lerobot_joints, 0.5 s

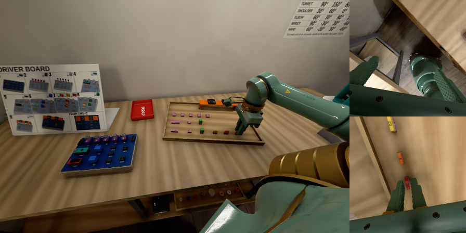R joints 127 115 -107 128 -138 124 -78, 289 -495 35, 0 0 -100, 75 -66 0, 15. L joints 146 64 -107 103 164 -136 91, 451 359 237, 0 0 -100, 0 -100 0, 110. Torso joints 230. Base. Head -38 40. Camera 181 -52 413, 61 -47 -64, -61 -79 0
{"right_j1.pos": 127.2, "right_j2.pos": 115.0, "right_j3.pos": -107.4, "right_j4.pos": 128.1, "right_j5.pos": -138.4, "right_j6.pos": 124.5, "right_j7.pos": -77.8, "right_grip.pos": 13, "left_j1.pos": 145.8, "left_j2.pos": 64.3, "left_j3.pos": -107.3, "left_j4.pos": 102.9, "left_j5.pos": 164.1, "left_j6.pos": -136.3, "left_j7.pos": 90.7, "left_grip.pos": 100, "t1.pos": 229.7, "forward.pos": 0.0, "left.pos": 0.0, "turn_left.pos": 0.0, "pan.pos": -37.7, "tilt.pos": 39.9}

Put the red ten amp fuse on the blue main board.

{"right_j1.pos": 127.3, "right_j2.pos": 115.1, "right_j3.pos": -108.0, "right_j4.pos": 128.2, "right_j5.pos": -138.4, "right_j6.pos": 123.7, "right_j7.pos": -77.2, "right_grip.pos": 0, "left_j1.pos": 145.8, "left_j2.pos": 64.3, "left_j3.pos": -107.3, "left_j4.pos": 102.9, "left_j5.pos": 164.1, "left_j6.pos": -136.3, "left_j7.pos": 90.6, "left_grip.pos": 100, "t1.pos": 229.7, "forward.pos": 0.1, "left.pos": 0.1, "turn_left.pos": 0.0, "pan.pos": -37.6, "tilt.pos": 39.9}
